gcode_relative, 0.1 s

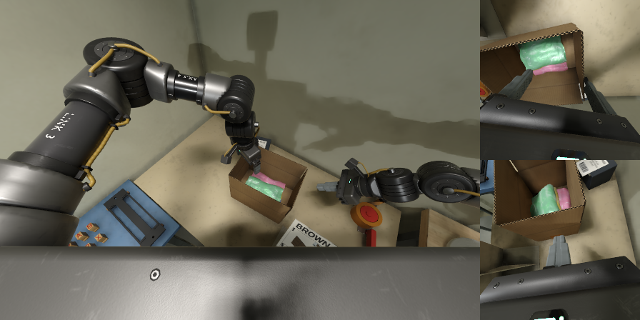R 371 -303 234, 32 55 -77, 87 -50 0, 0. L 459 -29 275, 8 -13 -99, 81 59 -1, 100. Base. Head 0 56. Camera 121 0 785, 56 0 -83, 0 -100 0

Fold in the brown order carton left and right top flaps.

T1 G91 G1 X-2.4 Y8.3 Z-6.1 A0.4 B-0.3 C0.0 S0.1
T2 G91 G1 X0.4 Y4.7 Z-3.1 A0.2 B0.0 C3.6 S99.6
